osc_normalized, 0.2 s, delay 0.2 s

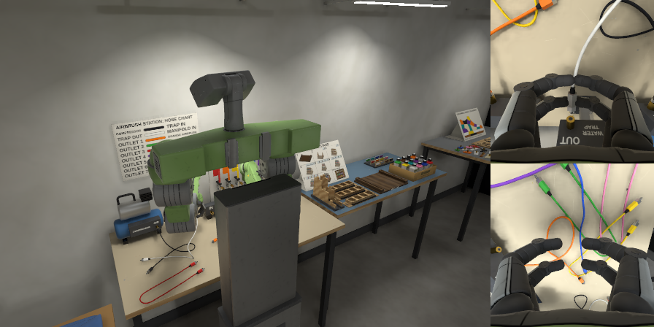R 447 -277 125, 0 0 -100, -99 17 0, 25, tips 19 -20 131, 18 21 131, -18 21 131, -18 -20 131. L 579 -10 101, 0 0 -100, -1 100 0, 0, tips 18 9 132, 18 -5 130, -18 -11 129, -18 11 129. Base. Camera -754 381 982, 81 -43 -39, -48 -88 -3

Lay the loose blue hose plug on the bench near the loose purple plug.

[0.000, 0.000, 0.000, 0.000, 0.000, 0.000, 0.60, 0.000, 0.000, 0.000, 0.000, 0.000, 0.000, 0.000, 0.000, 0.000, 0.000, 0.000, 0.000, 0.056, -0.003, -0.004, 0.000, 0.000, 0.000, 1.00, 0.000, 0.000, 0.000, 0.000, 0.000, 0.000, 0.000, 0.000, 0.000, 0.000, 0.000, 0.000, 0.000, 0.000, 0.000]
